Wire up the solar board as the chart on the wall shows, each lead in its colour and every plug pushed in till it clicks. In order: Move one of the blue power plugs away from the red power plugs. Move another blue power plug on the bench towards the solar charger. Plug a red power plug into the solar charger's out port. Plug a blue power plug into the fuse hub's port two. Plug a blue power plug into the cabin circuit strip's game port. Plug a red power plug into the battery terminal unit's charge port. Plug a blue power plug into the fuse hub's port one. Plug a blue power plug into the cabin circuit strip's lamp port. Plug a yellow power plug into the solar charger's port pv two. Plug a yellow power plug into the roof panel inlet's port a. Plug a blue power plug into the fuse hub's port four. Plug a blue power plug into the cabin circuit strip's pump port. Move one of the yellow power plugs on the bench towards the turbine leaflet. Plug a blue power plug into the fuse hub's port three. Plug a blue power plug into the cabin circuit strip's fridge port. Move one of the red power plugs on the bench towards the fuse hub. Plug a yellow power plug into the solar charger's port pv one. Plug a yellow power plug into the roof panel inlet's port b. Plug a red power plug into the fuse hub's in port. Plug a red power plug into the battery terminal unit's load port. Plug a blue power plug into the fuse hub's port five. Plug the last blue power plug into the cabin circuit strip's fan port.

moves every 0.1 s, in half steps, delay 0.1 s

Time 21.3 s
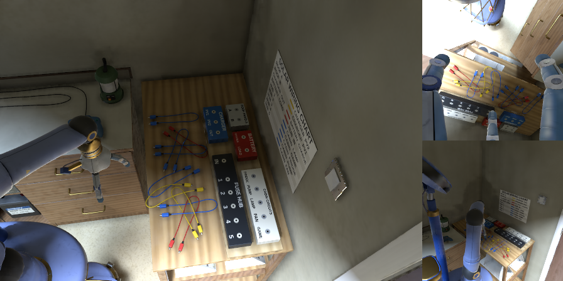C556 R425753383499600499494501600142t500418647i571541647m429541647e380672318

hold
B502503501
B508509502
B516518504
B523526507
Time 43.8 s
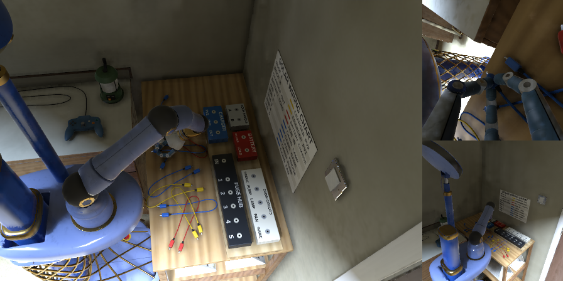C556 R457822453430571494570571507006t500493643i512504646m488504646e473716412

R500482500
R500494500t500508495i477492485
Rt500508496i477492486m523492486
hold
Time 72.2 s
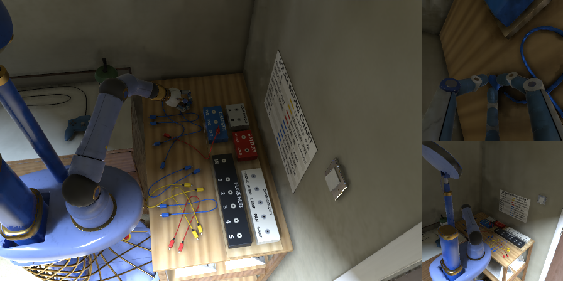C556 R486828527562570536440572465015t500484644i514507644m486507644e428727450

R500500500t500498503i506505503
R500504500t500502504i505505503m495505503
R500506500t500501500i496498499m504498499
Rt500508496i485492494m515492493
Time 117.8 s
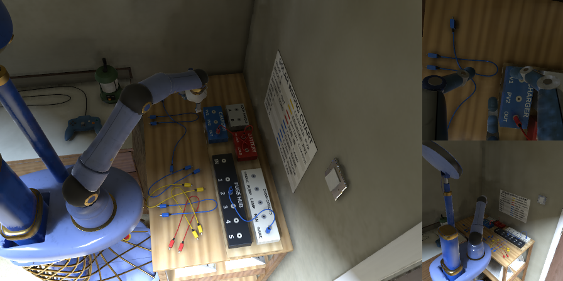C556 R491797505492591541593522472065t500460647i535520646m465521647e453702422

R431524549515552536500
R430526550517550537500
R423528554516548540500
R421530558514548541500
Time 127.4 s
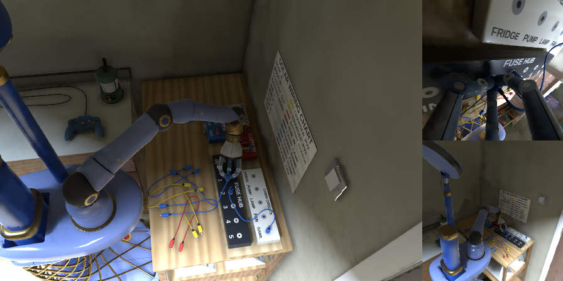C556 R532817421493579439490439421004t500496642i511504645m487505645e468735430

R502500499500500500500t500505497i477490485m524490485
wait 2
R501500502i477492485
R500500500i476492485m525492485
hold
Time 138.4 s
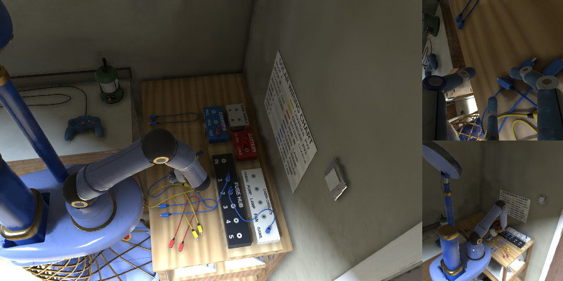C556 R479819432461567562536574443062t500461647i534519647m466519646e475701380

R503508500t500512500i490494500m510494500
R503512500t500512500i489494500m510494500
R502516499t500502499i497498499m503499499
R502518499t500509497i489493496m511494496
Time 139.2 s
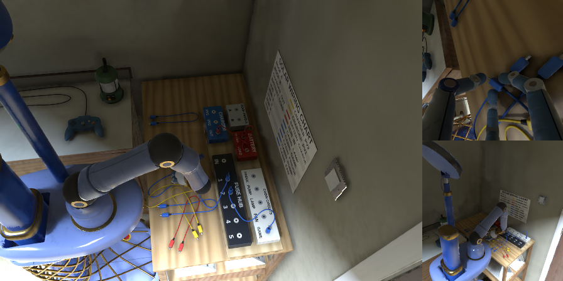C556 R479825432461567562536574443025t500480646i518510646m482510646e479706380

R500502500t500501500i498499500m501499500
Rt500504498i495497498m505497498
Rt500495502i505504503m496503503
Ri506505503m496503503
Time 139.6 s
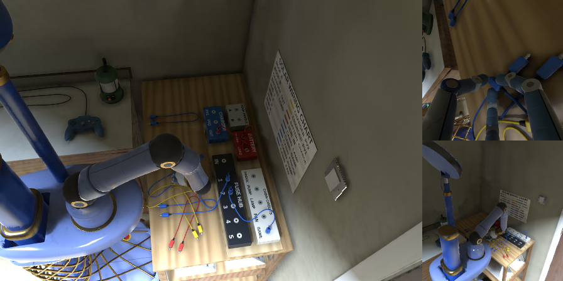C556 R479826432461567562536574443017t500484645i514507645m485508645e479707380

Ri507505503m495504503
Ri502502501m499501501
Ri500500499m501500499
Ri499499499
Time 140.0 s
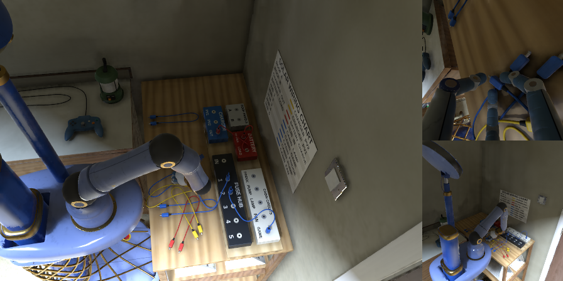C556 R479826432461568562536574443026t500480647i519511647m481511647e479707380

hold
hold
R501502502498504501500
R502502503498508501500
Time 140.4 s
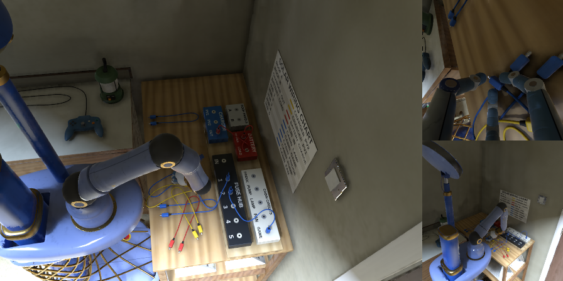C556 R479826432461568562536574443025t500480647i518510647m483510646e479707380

R502502503
hold
hold
hold
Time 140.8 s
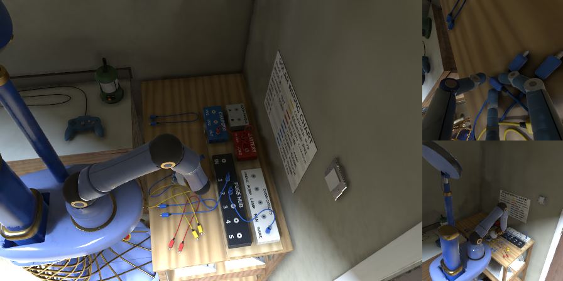C556 R480826432462568563534574441024t500480647i518510646m483510646e479707379

R503500500499504498500
R504502502499508498500
R503502500499506498500
hold
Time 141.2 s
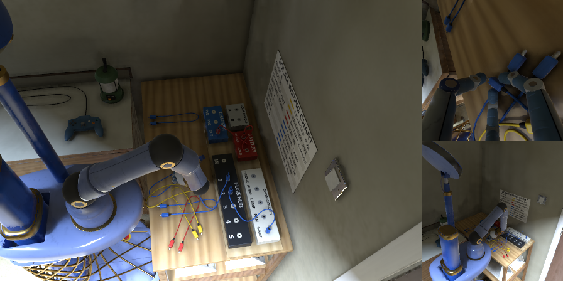C556 R480827433465568564532573440024t500480647i518510646m483510646e479707379

R500500500i500501501
hold
Rt500503500i498500500m502499500
R500502500t500505500i495498500m507496500
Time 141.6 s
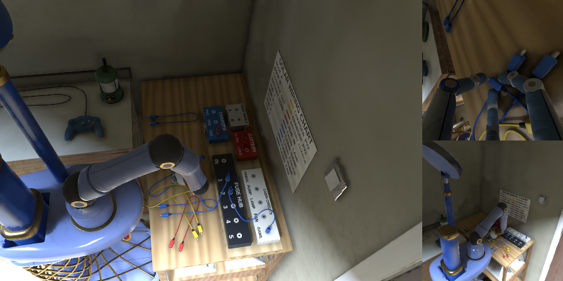C556 R480827432466569564532573439024t500480647i517509647m483510646e479707379

R500504500t500505500m508495500
R500504500t500505500i495498500m504498500
Rt500505500i499501500m500501500
Rt500503499i495498498m505498498
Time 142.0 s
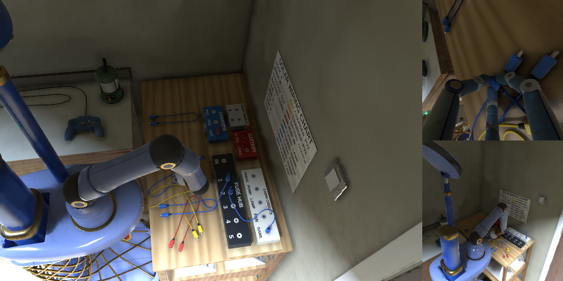C556 R481827432466569564532573439013t500486647i514507647m487507647e479707379

Rt500507496i487494494m513493494
R498492501t500511493i481491489m520489489
R500482500t500511494i480491489m520490488
R500470500
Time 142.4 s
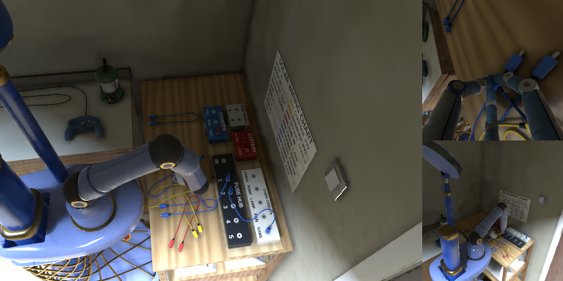C556 R480826433466569564532573439006t500493643i513504646m488504646e478706379

R500462500i481492489
R500458500
R500460500t500507496i481493489
R500476500i482493490m519492489
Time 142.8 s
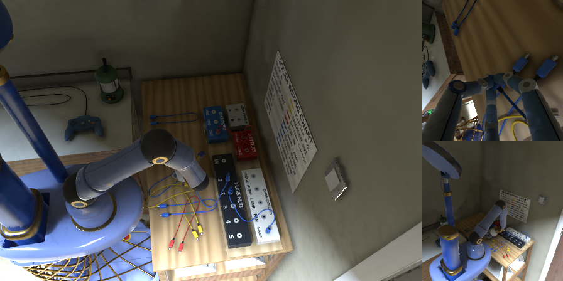C556 R481818432466569564533572439006t500493643i513504646m488504646e474701379

hold
hold
Rt500508496i479492488m521491487
Rt500512493i475489483m525488482
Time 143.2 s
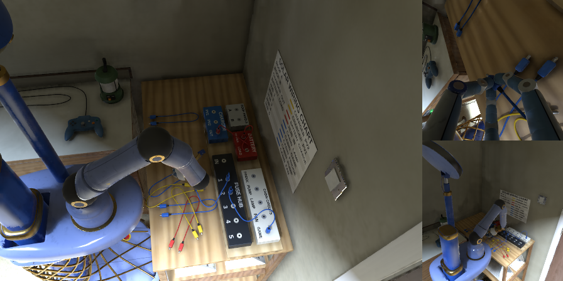C556 R481816433466569564532573439006t500493643i513504646m488504646e472698379

Ri474489483m526488482
Rt500512492
hold
hold
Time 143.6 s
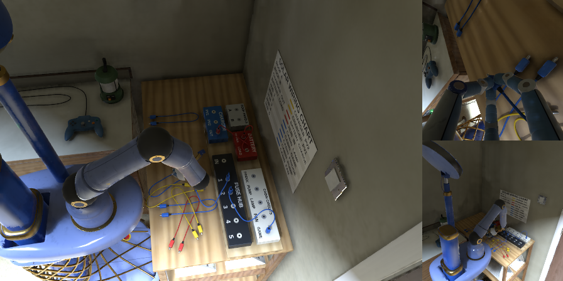C556 R481816432466569564532573439004t500494642i512504646m488503646e472698379

Rt500511493i474489482m527488481
R500498500502500499500
R508486494500500497500
R522470487500498493500
R539456479500492483500
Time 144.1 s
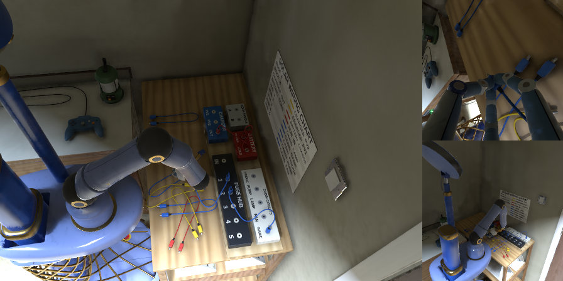C556 R481815432466569564533573440004t500495642i512504646m488503646e472698379

R552448470500488473500
R564444462499482461500
R574444455497476451500
R575452454495474447500
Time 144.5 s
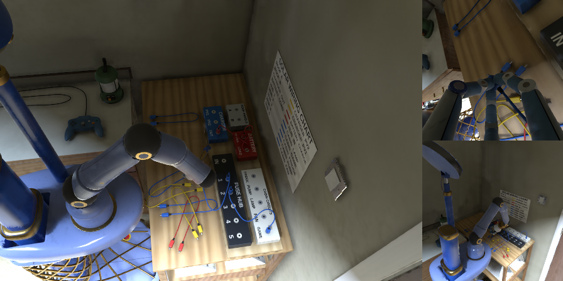C556 R495803424478576561557561445004t500495642i512503646m489503646e462688375

R574460452492472447500
R571468455489470446500
R569472459489470446500
R569476459487470448500
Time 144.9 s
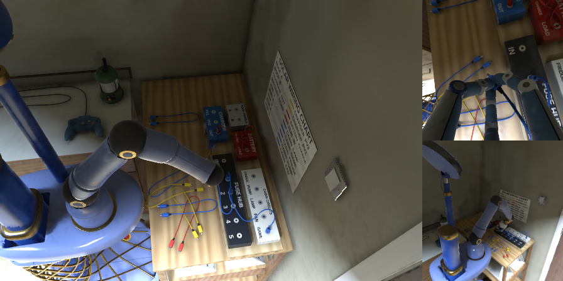C556 R509796415495584554584533456004t500495642i512503646m488503646e457685373

R570478460484470450500t500510494m527490481
R569482463481470449500
R572486466479470449500
R577490467475470451500
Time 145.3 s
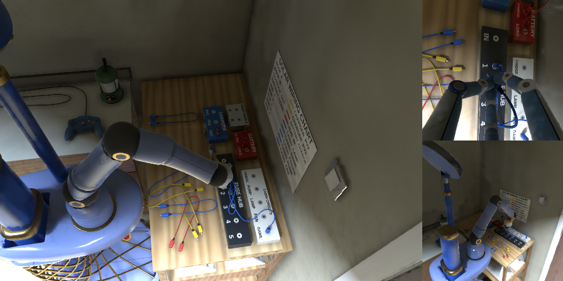C556 R528791406520587545597489480004t500495642i512503646m489503646e454683370

R581494469474470452500
R587504468472472454500
R593514469472472454500
R582538471474474460500
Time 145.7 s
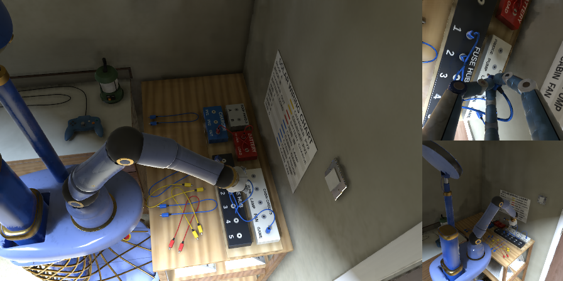C556 R544790399538585536591458504004t500495642i512503646m489503646e458685368

R566560475476480466500
R544568483483488476500t500511494m526489482
R525566490491494487500
R509558496
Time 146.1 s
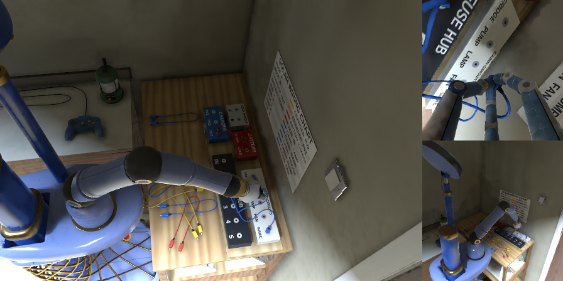C556 R560803393554579529575439528003t500495642i512503646m489503646e471698357

R502546499
R499528498
hold
hold
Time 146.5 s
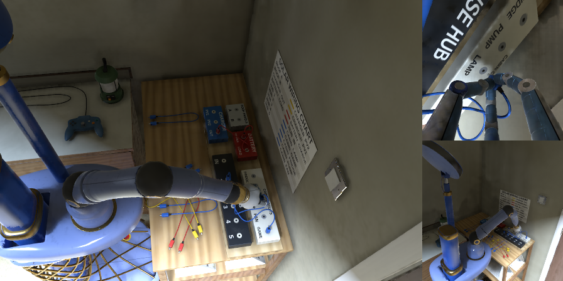C556 R561811393554579529574439528003t500496642i512503646m489503646e474703354

hold
R500502500498500501500
R500506500495500503500
R502506499492500503500
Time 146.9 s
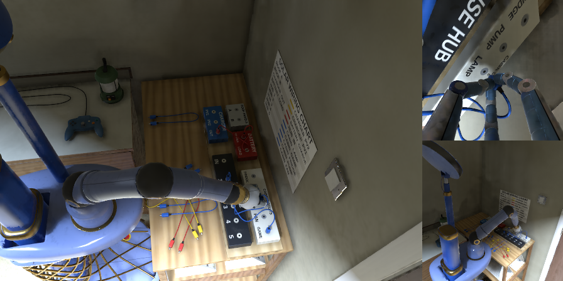C556 R561812393554579528574440529003t500496642i512503646m489503646e475703356

R502506499494500502500
R502508499
R500510500
R500510500
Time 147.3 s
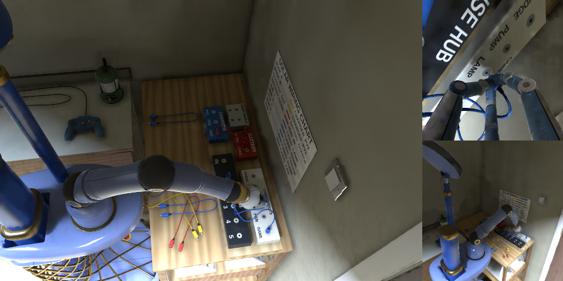C556 R561813393553581525575441531003t500496642i512503646m489503646e475703359

R499510498
R498508501
hold
R500500500
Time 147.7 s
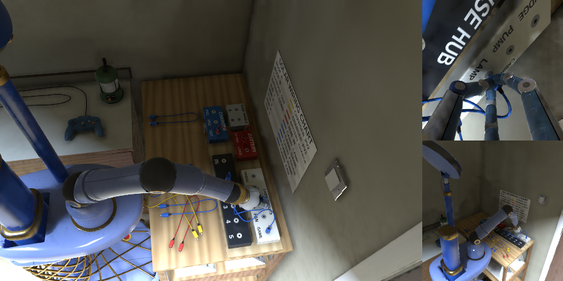C556 R561815393553581525575441531003t500496642i512504646m489503646e476704358

hold
hold
hold
hold
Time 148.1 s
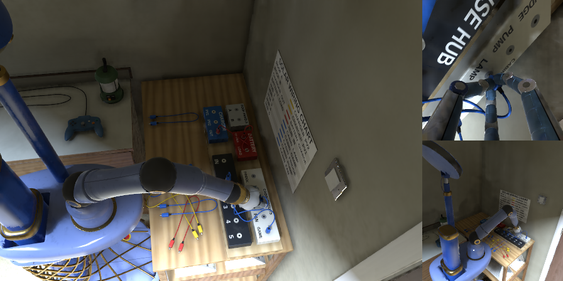C556 R561815393553581525575441531003t500496642i512504646m489503646e476704358

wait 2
R500502500
R500504500
R500508500
R500510500
R501512502
R501512502
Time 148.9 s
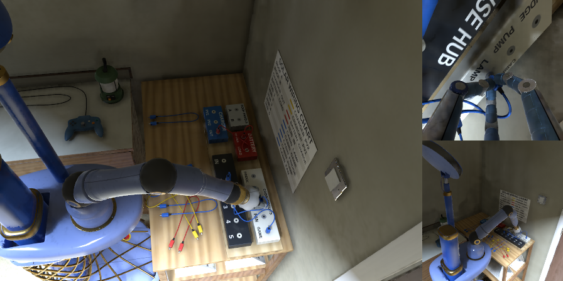C556 R561815393553581525575441531003t500496642i512504646m489503646e476704358

R500514500
R500516500
R500514500
hold
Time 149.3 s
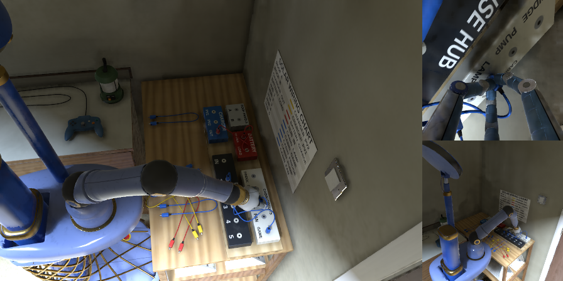C556 R561817393553581525575441531003t500497642i512504646m489504646e477706357

hold
R500500500500500500500
hold
hold
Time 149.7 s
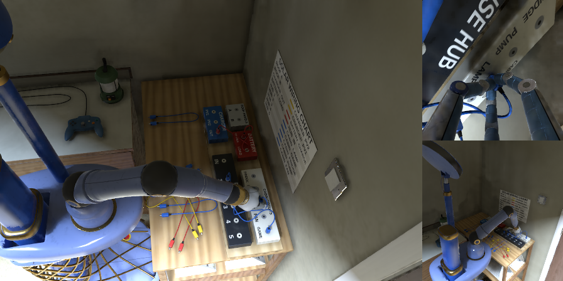C556 R561817393554581525574441531003t500497642i512504646m489503646e477705357

hold
R500500500
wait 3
R500506500
R500506500501498502500t500503497i480492487m520492487
R497488500t500485503i499503497m501503497
R491464501498500504500t500468505i518514500m481514500
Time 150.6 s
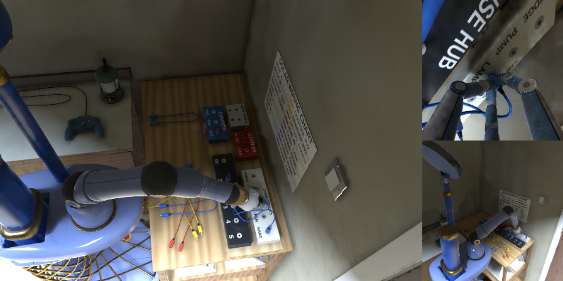C556 R561816393553581526575441531004t500496642i513504646m488503646e476705357

R480434502490496510500i523517501m478516501
R471414504483488517500t500478502i522515502m475517501
R466410504475474520500i511507500m481512499
R460414502467460519500i503502500m487509498
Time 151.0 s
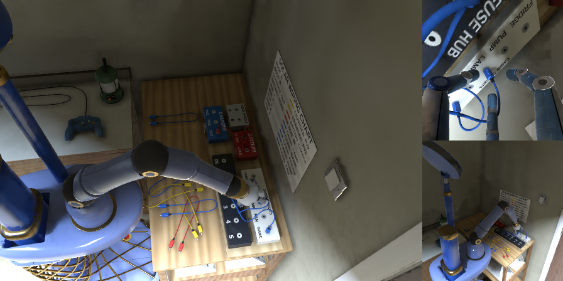C556 R557805393546586523577448538055t500465647i532518647m469517647e470695370

R447434505465450513500m499501500
R439456514467444506500m505497501
R432476519472442498500m506496501
R430492523471444491500
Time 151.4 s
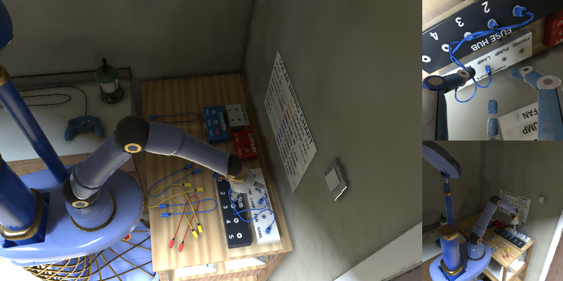C556 R545791394532593515560467573068t500460647i535521646m461523646e458686379

R436504523471444486500
R440510526470444485500m501499500
R443514523468448486500
R443516523467450484500
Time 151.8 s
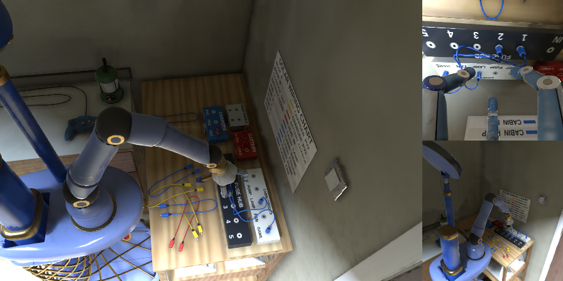C556 R531791399536593510521482596065t500460647i535520646m464521646e448680381

R446520524464450484500
R445522522462450485500
R447522523462454488500
R450522523462456488500
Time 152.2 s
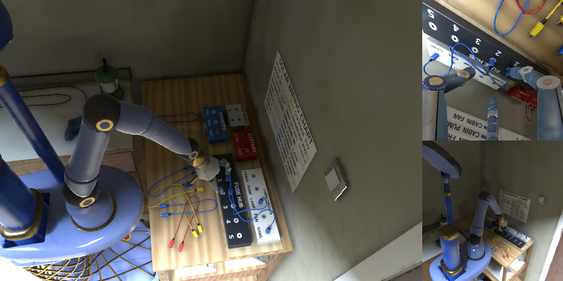C556 R519795403545589501481508598065t500460647i535520646m465520646e439678390

R447526523460456489500
R446526524457456488500
R444526525455456488500
R441530527452458487500
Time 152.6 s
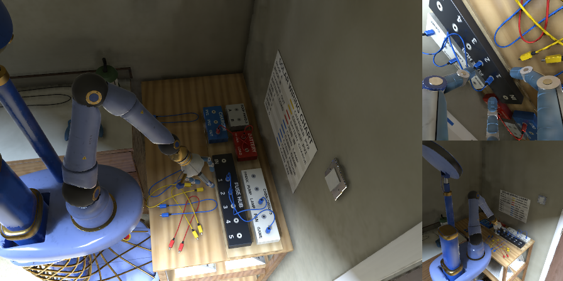C556 R508800407554584493452537579065t500460647i535520646m465520646e425683414

R438536530453458489500
R435544529451460490500
R446554521457466494500
R462562515463472497500
